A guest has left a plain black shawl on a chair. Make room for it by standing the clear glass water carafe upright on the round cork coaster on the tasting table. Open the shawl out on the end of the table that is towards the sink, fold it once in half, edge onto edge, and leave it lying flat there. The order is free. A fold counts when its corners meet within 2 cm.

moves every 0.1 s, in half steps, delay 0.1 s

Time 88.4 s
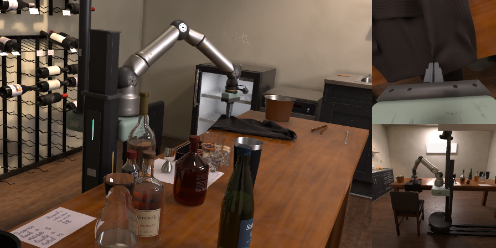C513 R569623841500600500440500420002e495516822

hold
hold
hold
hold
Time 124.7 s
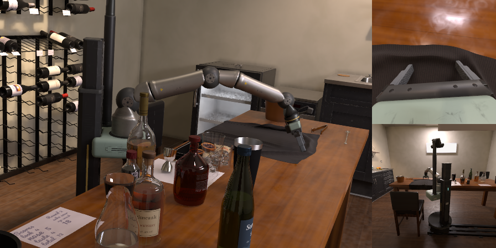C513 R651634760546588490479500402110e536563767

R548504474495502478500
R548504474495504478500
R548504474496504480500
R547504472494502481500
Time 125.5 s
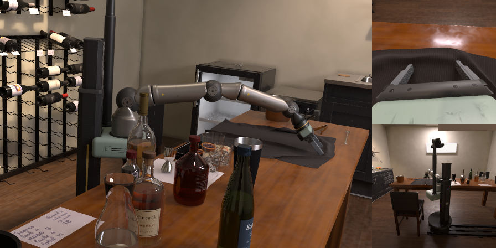C513 R668634751567572483476500403110e540578765

hold
hold
hold
R500480500
R500456500
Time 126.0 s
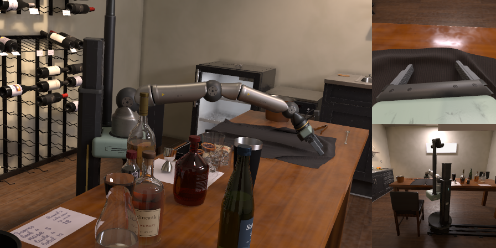C513 R669634751568572483476500403110e540578765

R497436503
R489436509501500502500
R473434528506500510500
R459440547514498518500
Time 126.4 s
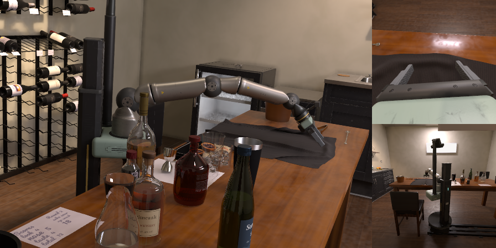C513 R668622752567572483476500403110e538571765

R447444560516498524500
R439446563517498526500
R442452564516498524500
R448458558515496520500
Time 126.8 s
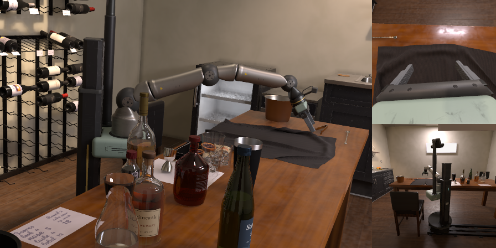C513 R657609764555583493477507403110e534559768

R457466548511498517500
R470474532508498514500
R485490517
R495498504
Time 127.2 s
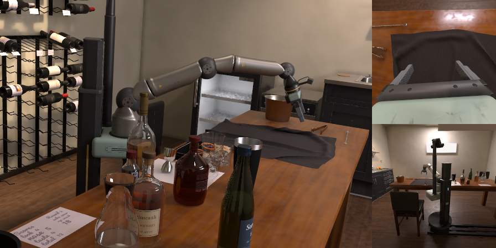C513 R648601774545590501477513403110e531553769

hold
hold
hold
R485502521500502506460
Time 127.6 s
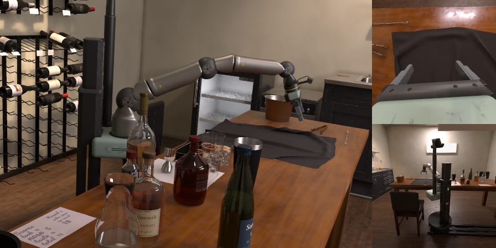C513 R647601775544590502477513403110e531553770

R468506543500504511460
R452508567502504514460
R440512576501506519460
R437514584500506522466
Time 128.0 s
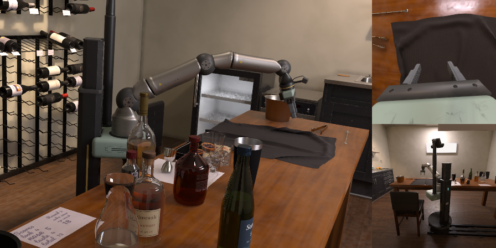C513 R639602785536593502473512404054e529549774

R434514587500504522500
R434512587500504522500
R432512588500506522500
R434514587500506522500
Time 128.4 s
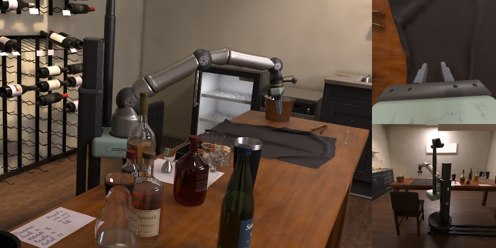C513 R625605805520598501468507406035e525546784

R434512587500506522500
R434516587500506522500
R434522587500506522500
R435526585502504514500
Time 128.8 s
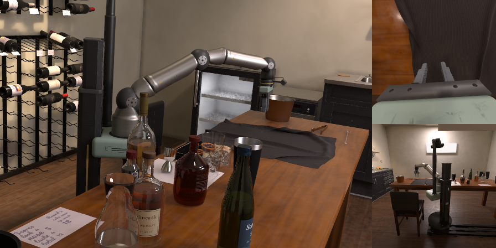C513 R610608824505600500463502407035e522546793

R439530583500504506500
R440534580501504502500
R442542580500504500500
R445542572500506500500
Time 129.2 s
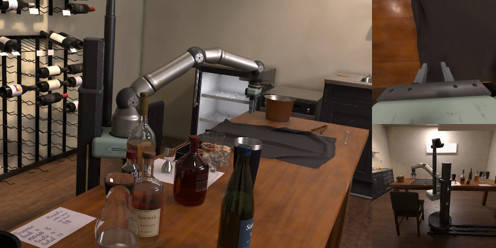C513 R597616843500600500460500409035e517545802

R452546563
R471554540
R484558519
R494554507
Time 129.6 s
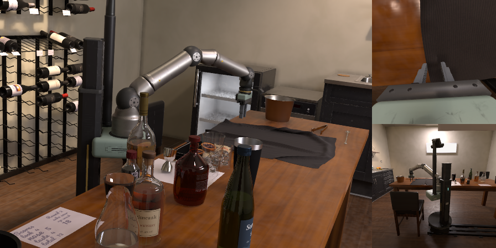C513 R588627854500600500458500409035e513545809

R499544503
R500528500
R500510500500502500500
hold
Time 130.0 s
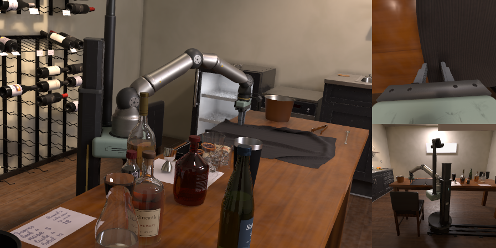C513 R588635855500600500458500409035e514548810

R502498499500500500465
hold
hold
hold
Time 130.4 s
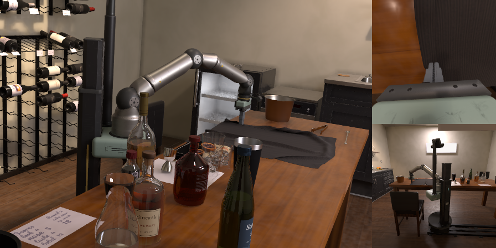C513 R588635855500600500457500410002e514548810

hold
hold
R501498502
R504482509
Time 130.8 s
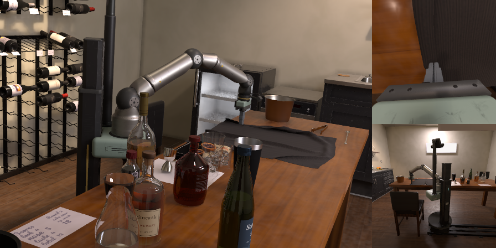C513 R588635855500600500457500410002e515548810

R506466519
R509462529500498500500
R515470537
R517480543
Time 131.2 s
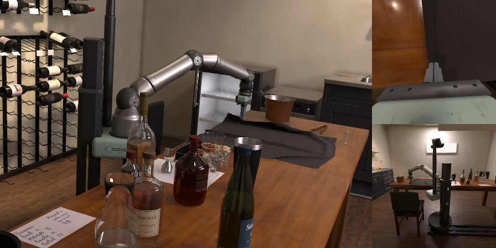C513 R590628859500600500458500409002e515550812

R517490547
R518508549504500494500
R519526548507500491500
R520532539508500488500
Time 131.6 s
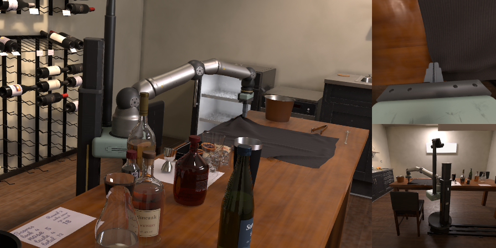C513 R594627870502600501458502409002e518562817

R516536530509500490533
R509520516506500493500
R504506505503500497500
R500500500
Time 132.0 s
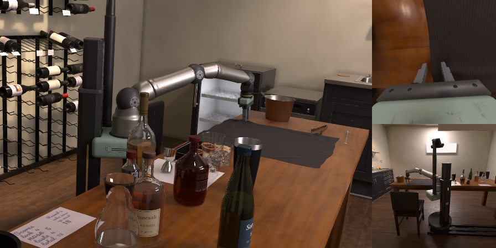C513 R597633875508599506458509410035e519567819

R500496500
R500476500
R499454498
R498436494
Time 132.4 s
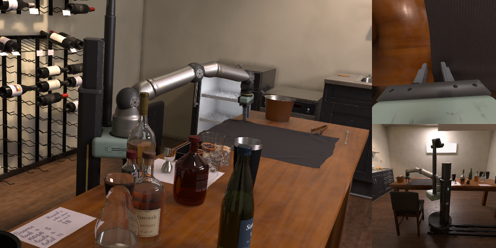C513 R597631875509599506458509410035e518566819

R503428490
R513426473499500498500
R527438455500498496500
R538452435501496493500
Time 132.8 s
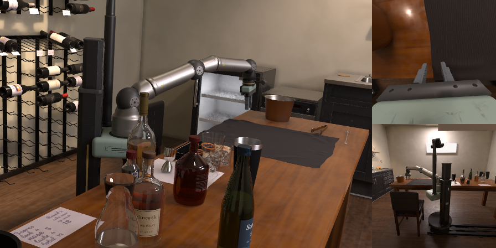C513 R598614871510599506459510409035e518562817

R546466421501496491500
R551472417500498489500
R552474416500498489500
R552474416500496489500
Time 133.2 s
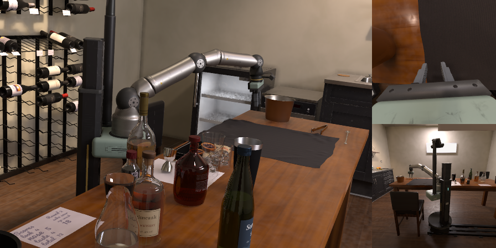C513 R609606853517598507462513409035e519552808

R550474415501496491500
R551472417501496491500
R551474417500496489500
R548474422500498489500
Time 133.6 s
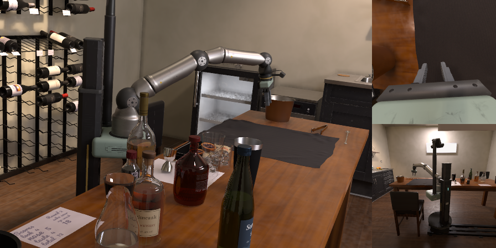C513 R620601835523597508466516407035e521548798

R542476429501498491500
R534484445500498494500
R524488462500498496500
R512492482
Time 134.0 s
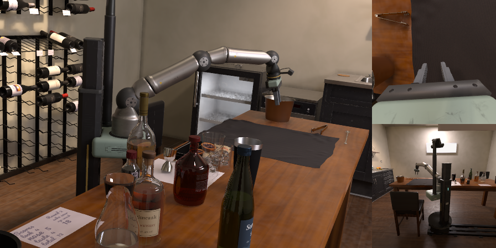C513 R628596821529595509468518407035e524548790

R503498492
hold
hold
R507504474497498499506
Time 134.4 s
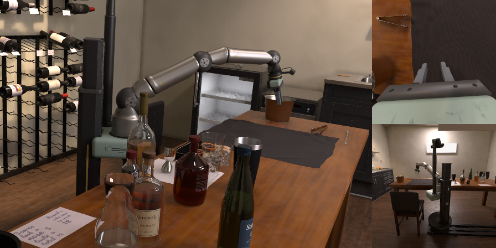C513 R629595819529595509469519407035e525548789

R514508445494498496500
R521510418493496494500
R525510406493494494500
R528514394491494495500
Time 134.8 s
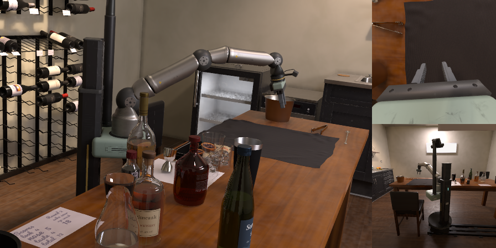C513 R632597805532594506472516405041e525546784

R527514392491494495500
R527512390491494493500
R529512389493494492500
R527512392493494492500
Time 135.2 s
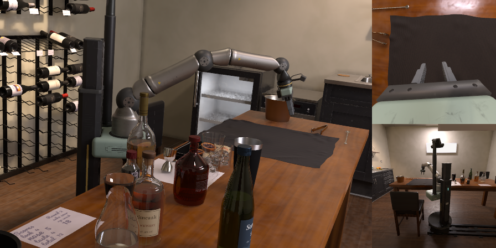C513 R638600781536593502477511403041e526546774

R527516390491494493500
R527516392491496493500
R527516390491496495500
R523520391491494493500
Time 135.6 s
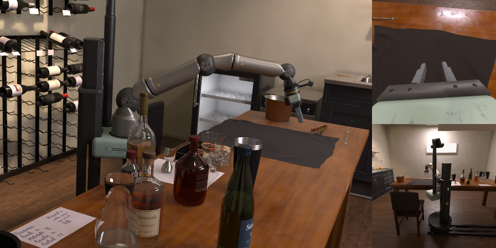C513 R644603757541591497481506402041e529549764

R521524392492492490500
R519524393496492489500
R517526394497492486500
R516530394498490484500
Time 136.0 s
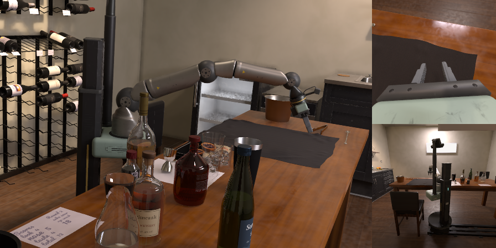C513 R648608736546589495487502401041e531555752

R514532395498490484500
R511536394498490484500
R511534399498490484500
R509536404498490486500
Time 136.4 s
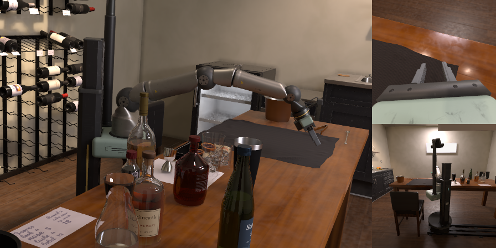C513 R651616710558582498496501400041e530560738

R509540416498490486500
R505546444
R503554471499498496500
R503554490
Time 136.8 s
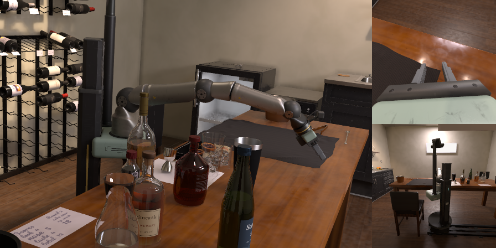C513 R652625694564577501501500400041e530572726

R500546496
R500526500
hold
hold
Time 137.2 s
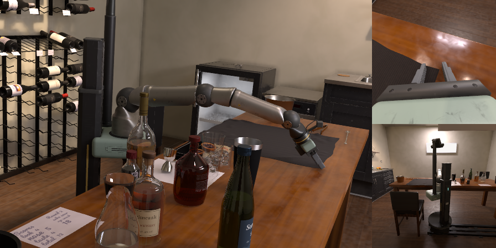C513 R652633693564577501501500400041e531576725

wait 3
R501504504
hold
R503504503
R501506502
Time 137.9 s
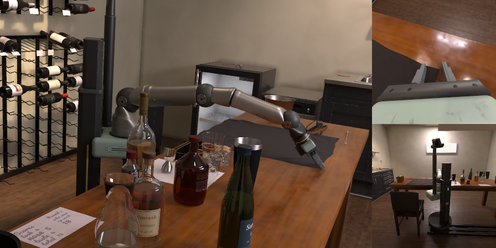C513 R652634694564576501501499400040e531576725

hold
R500508500500500500490
hold
R500508500501500502487
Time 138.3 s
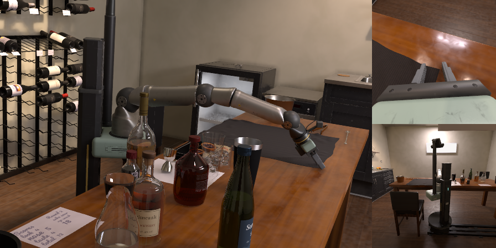C513 R653634694565576501501500400033e531577725

hold
R499508498500500500490
hold
R499508498499500503495
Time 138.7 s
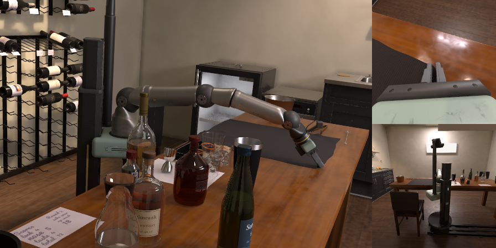C513 R653634694565576501501500400010e531577725

R500510500499500503495
hold
hold
R498508501
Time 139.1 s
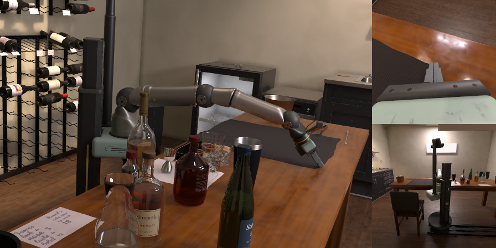C513 R653634694565576501501500400001e531577725

hold
R500510500
hold
hold
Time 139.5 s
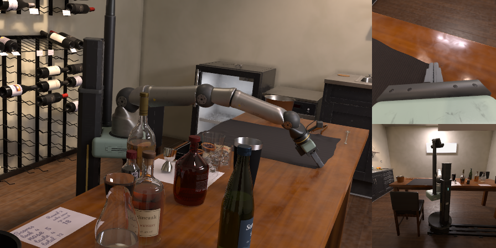C513 R653634694565576501501500400001e531577725

R500494500
R498488501501500502539
R500488500
hold
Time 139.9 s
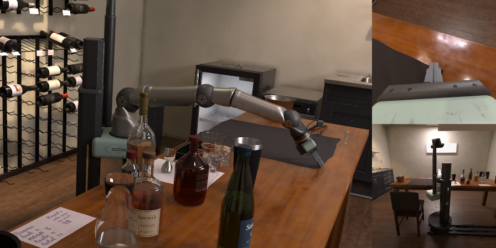C513 R653633694564577501501500400005e531577725

hold
hold
hold
R499500492
R496500484
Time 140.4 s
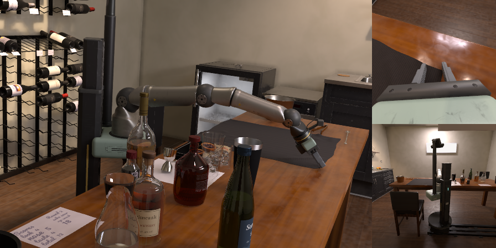C513 R653632694564577501501500400040e531577726

R497506486
R500510494
R502510499
hold
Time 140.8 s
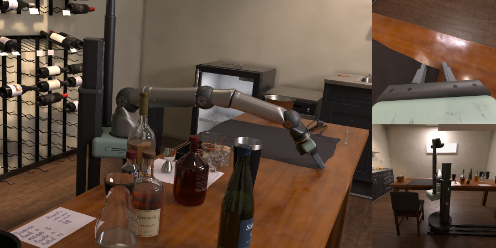C513 R652633691564577501501500400040e531579724

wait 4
R500502500
R500504500
hold
R500504500500500500490
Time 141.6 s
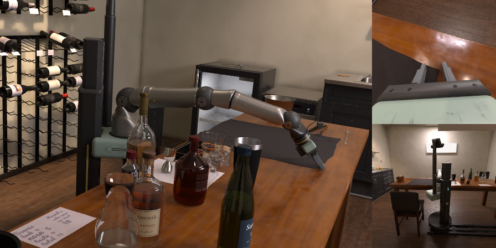C513 R652634691564577501501500400040e531579724

R500504504
R499504509500500500482
R498504512
R501504513500500500490
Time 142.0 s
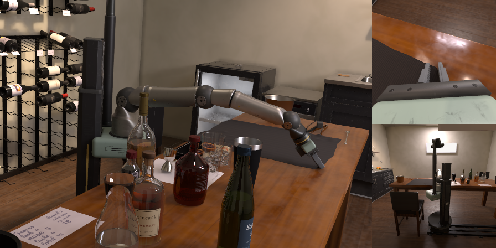C513 R652634692565576501501500400020e531578724

R502504514
R499506513501500502495
R499506513501500502495
R500506511
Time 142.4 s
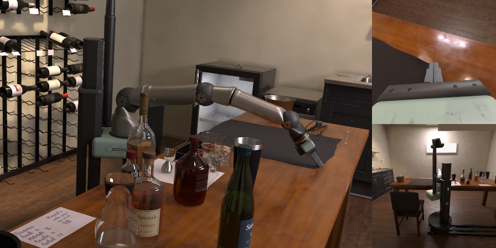C513 R652634695565576501501500400000e530575725

R499506509
hold
hold
hold
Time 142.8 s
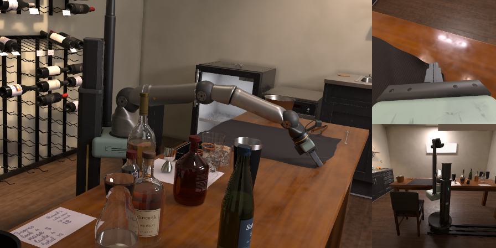C513 R652634696565576501501500400000e530574726

hold
R500488500
R500476500500500500540
R500480500
hold
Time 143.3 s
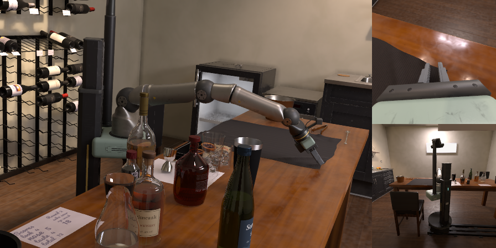C513 R652631696565576501501500400035e530572726

R500500500
hold
R500498500
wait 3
R500500494500488496500
R497498486503476490500
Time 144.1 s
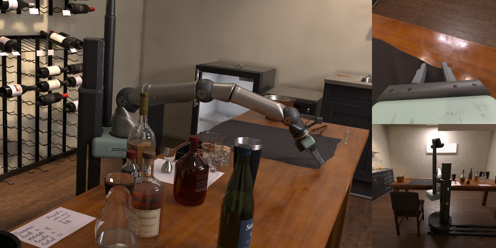C513 R652630696565576501501500400040e530572726

R495498483504472488500
R496498484501472487500
R497500486501474487500
R496506489502478488500
